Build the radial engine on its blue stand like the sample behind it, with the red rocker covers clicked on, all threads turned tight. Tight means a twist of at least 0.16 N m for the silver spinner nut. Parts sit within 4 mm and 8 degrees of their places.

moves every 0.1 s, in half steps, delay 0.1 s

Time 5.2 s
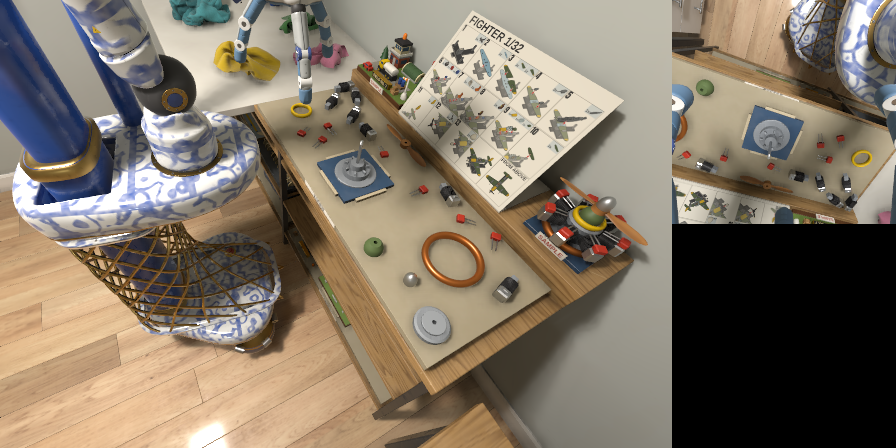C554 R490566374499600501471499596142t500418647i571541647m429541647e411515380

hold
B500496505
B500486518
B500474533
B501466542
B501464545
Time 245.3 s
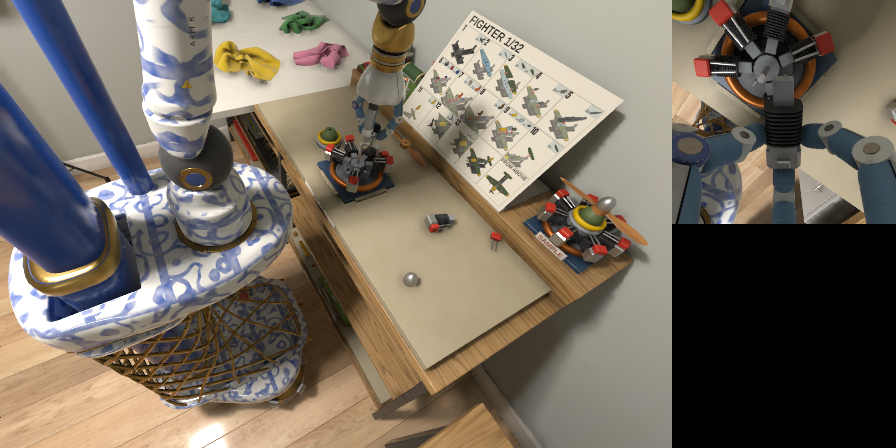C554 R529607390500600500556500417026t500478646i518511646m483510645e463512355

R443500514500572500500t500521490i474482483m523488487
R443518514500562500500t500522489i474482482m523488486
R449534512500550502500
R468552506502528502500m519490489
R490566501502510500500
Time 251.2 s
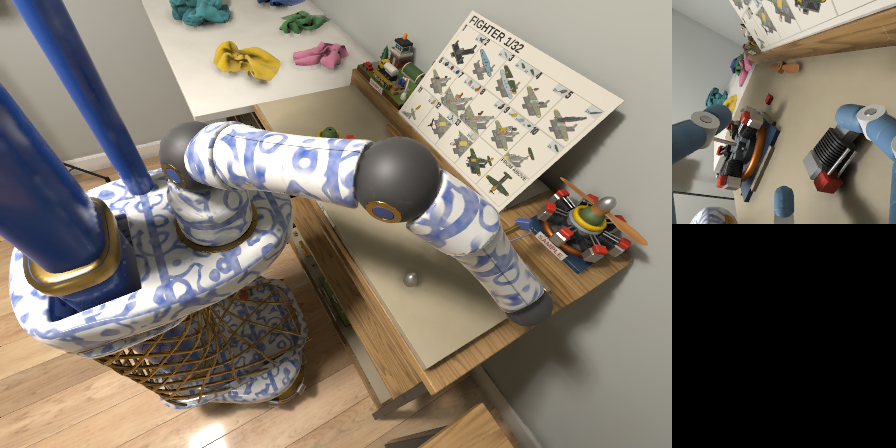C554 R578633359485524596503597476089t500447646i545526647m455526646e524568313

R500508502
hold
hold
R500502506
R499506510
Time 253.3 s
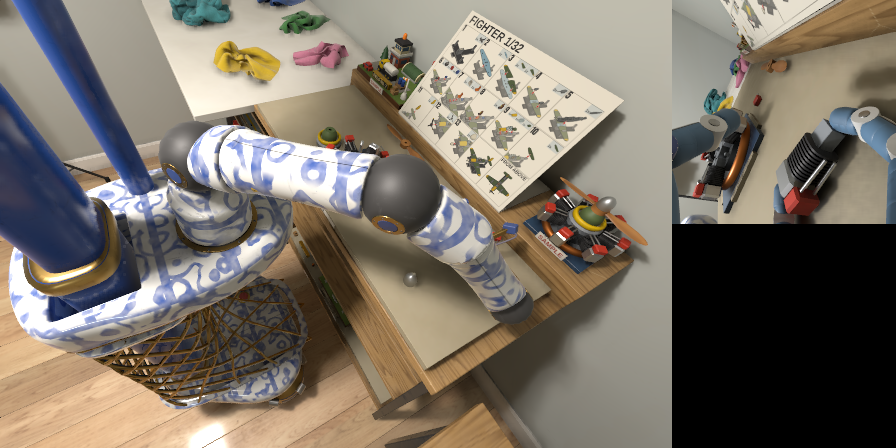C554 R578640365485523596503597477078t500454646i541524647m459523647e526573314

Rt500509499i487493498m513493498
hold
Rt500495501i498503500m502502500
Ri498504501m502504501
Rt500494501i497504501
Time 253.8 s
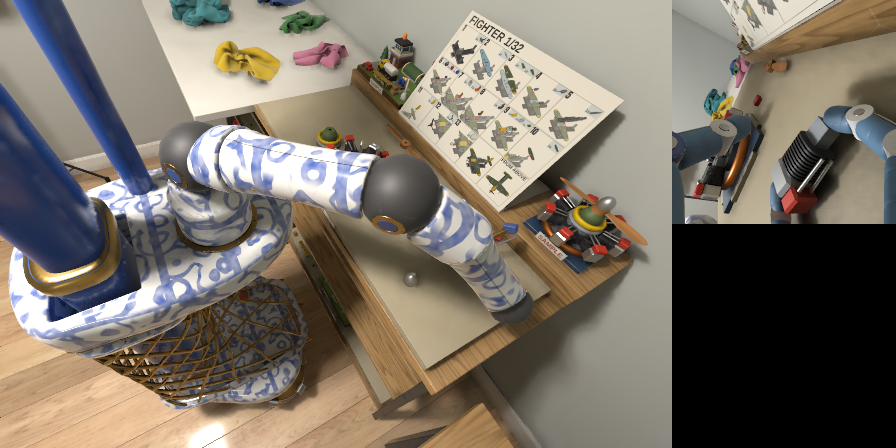C554 R578640365485523596503597477069t500462646i540519646m460519646e526573314

Ri496502500m503502500
Ri495500500m504501500
Rm504500499
Ri495499499m505500499
R500498500498500500500i494499499m505499499
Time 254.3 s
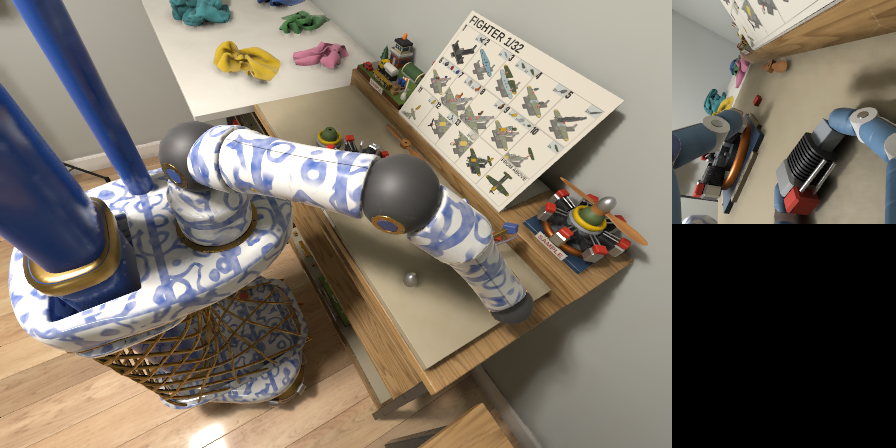C554 R578640365485523596503597477076t500456646i540524647m460524647e526573314

R500496502494500500500i494498499m506499499
R500494504488500499500i494498499
R499494508482500497500i493498499m507498499
R497494510474498496500
R497494512466498496500i493498499
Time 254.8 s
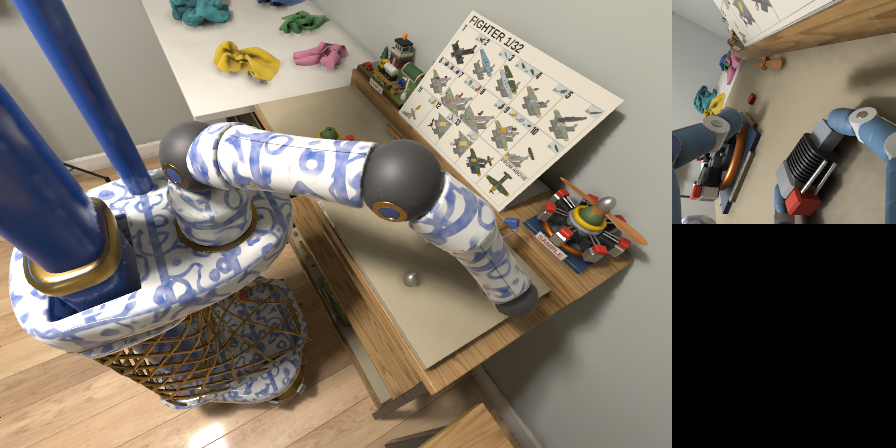C554 R578640366486531594504595469075t500456646i540523647m460524647e526568316

R499494512464500493500i492498499m508497499
R497496512462500493500
R497496514462500493500i492498499
R499498514462500495500m509497499
R499498514464500495500i491498499
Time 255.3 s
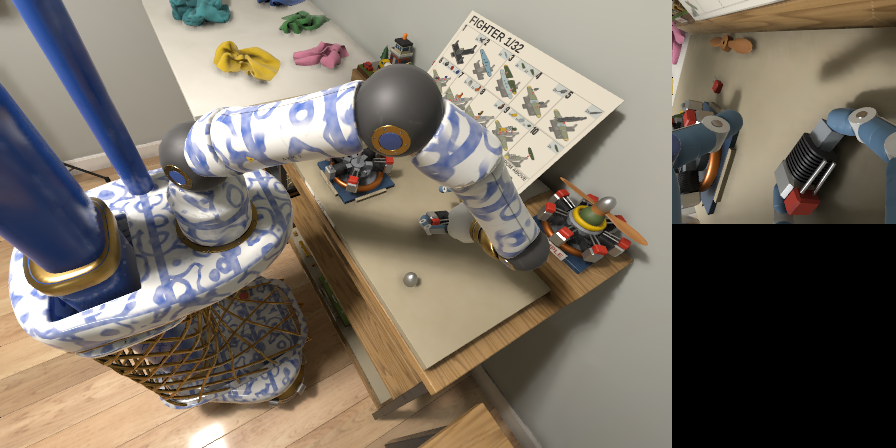C554 R578640369488561579509580440075t500456646i540523647m460523646e522551328

R499498514464500493500m510498499
R497500512462500493500
R497502512462500495500i490497499
R497502514462500495500m511498499
R499502514462500493500
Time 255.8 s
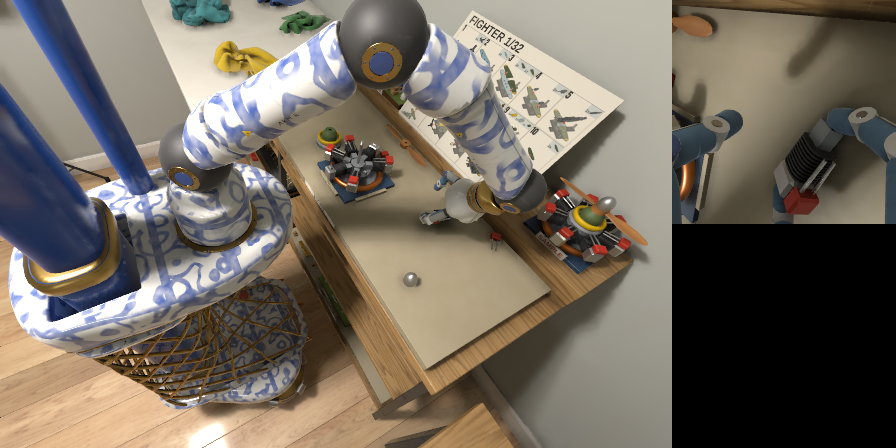C554 R577641371491584553512554417074t500456646i540522647m460522646e517540342

R497504512464500493500i489498499
R497506512464500495500m511498499
R499506512462500495500m512498499
R499508512464500495500i488498499
R497508510466500494500
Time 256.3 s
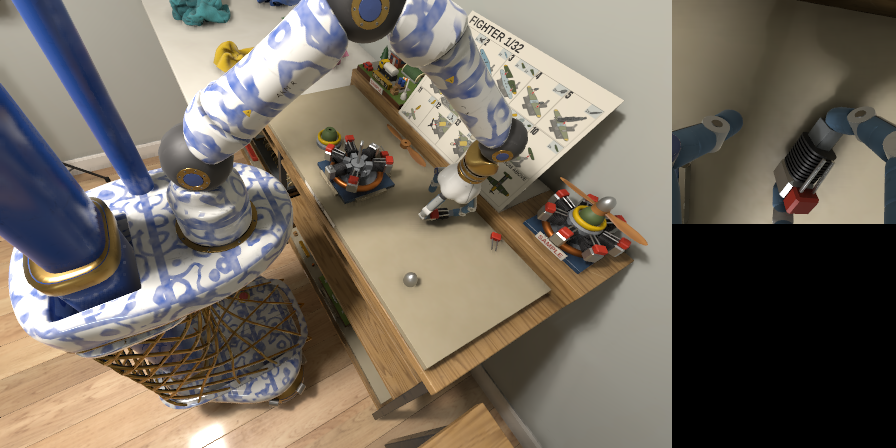C554 R576643374496598522514522404074t500456646i540522647m460522647e512535358

R497508508470500494500
R498506506476500496500i487499498m513499498
R500508504482500499500
R500506504488500499500
R500504504498500500500
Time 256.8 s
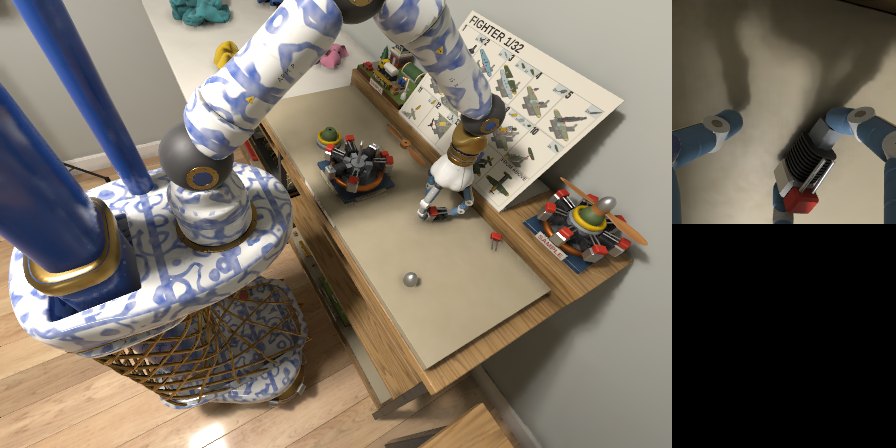C554 R576645375500600497515497401074t500456646i540522647m461522647e510536370

R500502502504500500500i486499498
R500504502506500500500m514499498
Ri486499497
hold
hold
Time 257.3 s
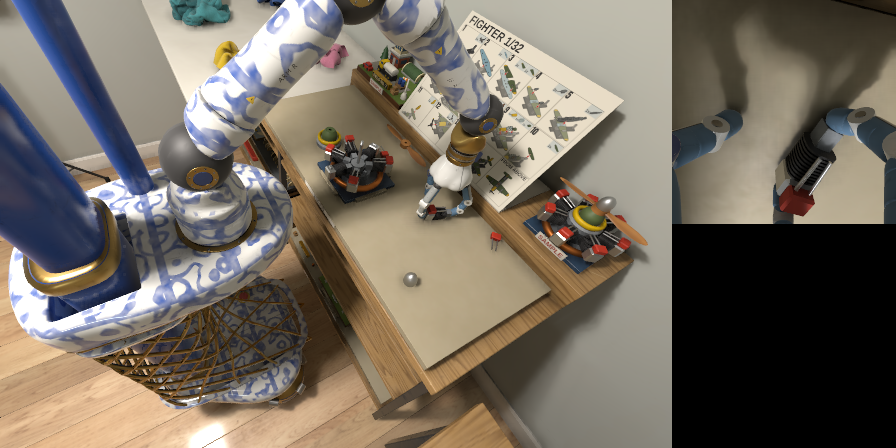C554 R576646376500600498514498401074t500456646i539522647m460522647e510536370

R498502502m515498497
R498502504i485498498
hold
Rm515498497
Ri484498498
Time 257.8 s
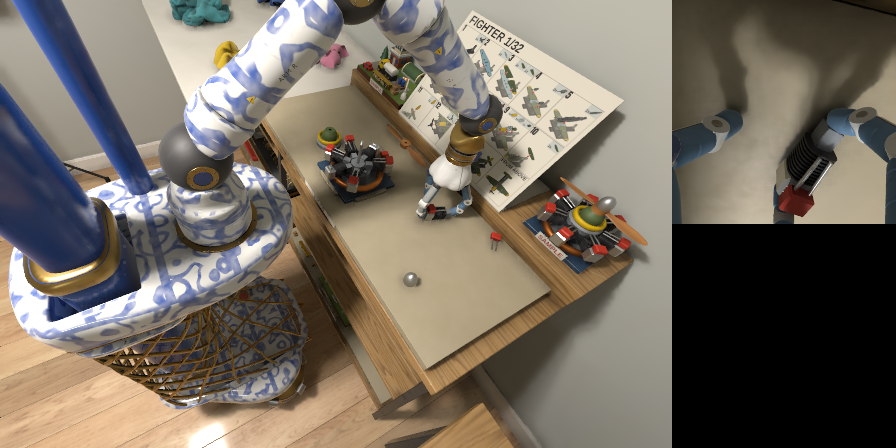C554 R576646376500600498515498401074t500456646i540522646m461522647e510536371

Rm516498497
Rt500496500i487499498m513500498
Ri488500498m511501498
R500500502t500497500
Rt500496500i491501499m508501499
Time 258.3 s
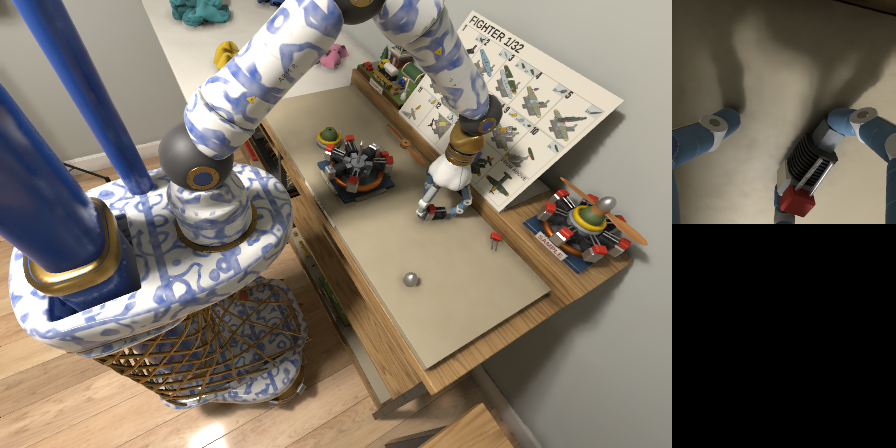C554 R576646376500600498515498401077t500453647i540523646m461524646e510536371

R500500500i492501499m507501499
Ri493501499
Ri494501500m506500500
Rm505500500
Ri495500500
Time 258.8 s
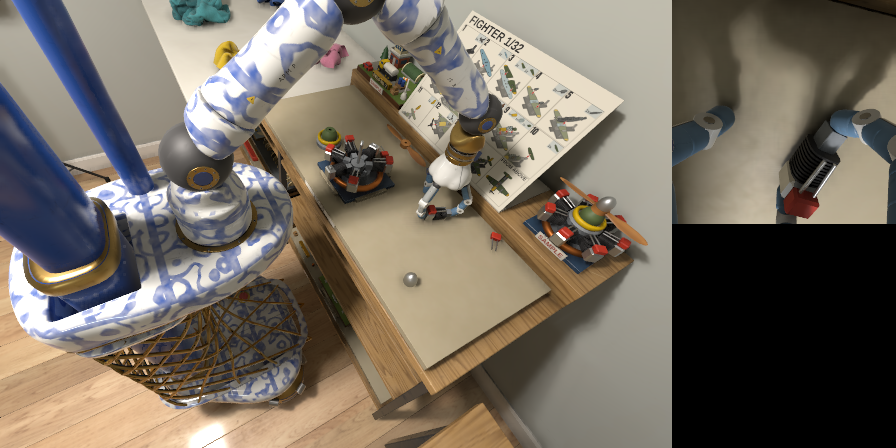C554 R576646376500600498515498401081t500450646i540525646m460526646e510536371

Ri496500500m504499500
Ri497499500m503499500
Ri498499500
Rm502499500
Ri499500500
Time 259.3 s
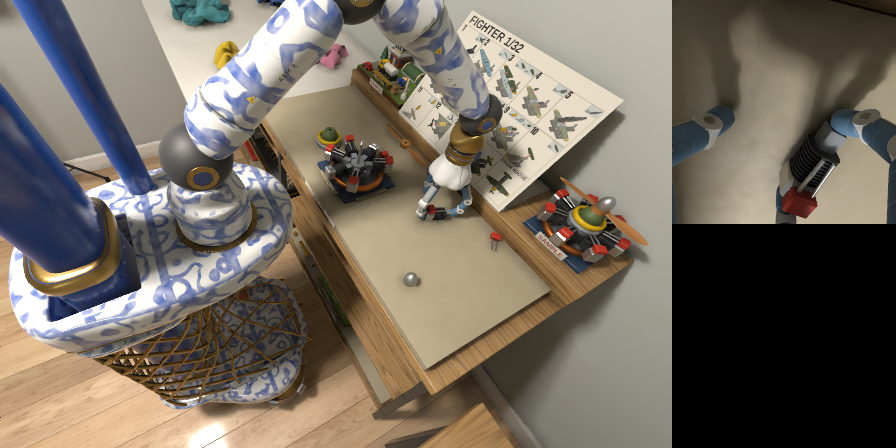C554 R576646376500600498515498401082t500449646i540526646m459526647e510536371

Rm501499500
Rt500499500i501500500m499500500
Rt500494500i506503500m495502500
Ri508503500m493503500
hold
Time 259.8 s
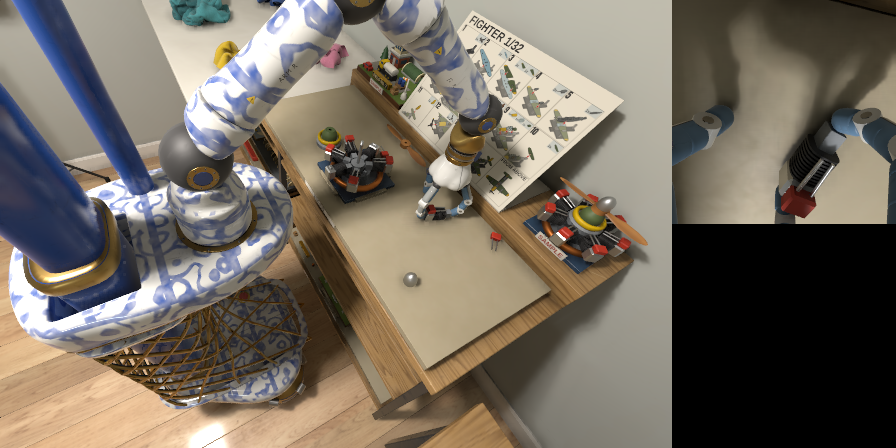C554 R576646376500600498515499401085t500448647i542526647m458526647e510536371

hold
hold
Rm499500500
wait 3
R502498496
R503498492500502500500
R503500486500508500500
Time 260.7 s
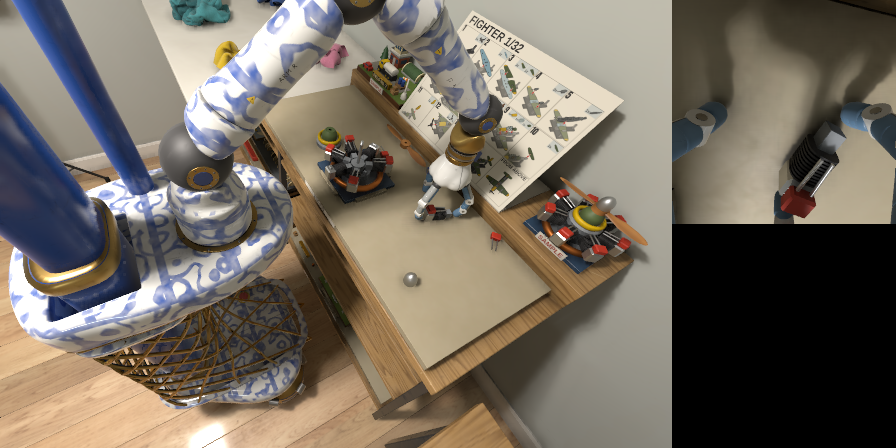C554 R576646376500600499515499401096t500444647i548528647m452528647e510536370

R503500482500514500500t500503500i498498500m502499500
R501498482502522500500t500508500i493495500m507496500
R497496482502530500500t500512500i490494500m510494500
R493496481502536500500t500510500i489494500m510494500
R489496487502538500500t500511500i489494500m510494500
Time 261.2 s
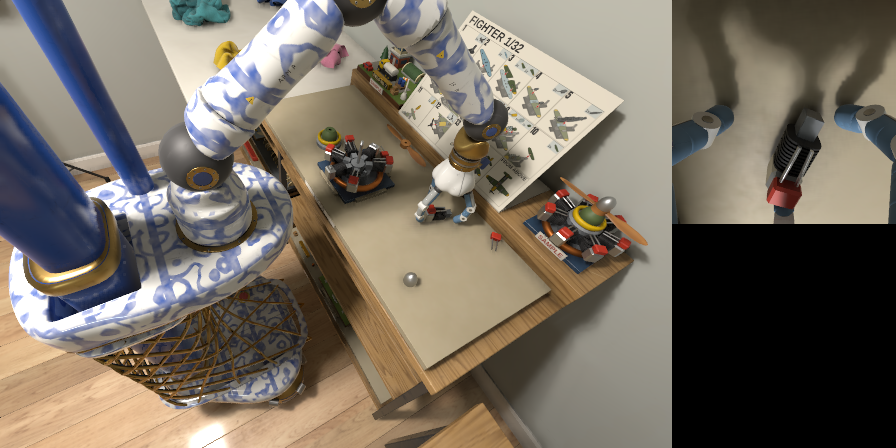C554 R576646372500600499498499400083t500451647i543525647m457525647e510536369

R487498491500536500500t500511500i490494500m510494500
R486498495500532500500t500512500i490494500m511494500
R490498495500524500500t500502499i497498499m503498499
R492498497500516500500t500509497i488493496m512493496
R494498500500508500500t500504500i497498500m503498500
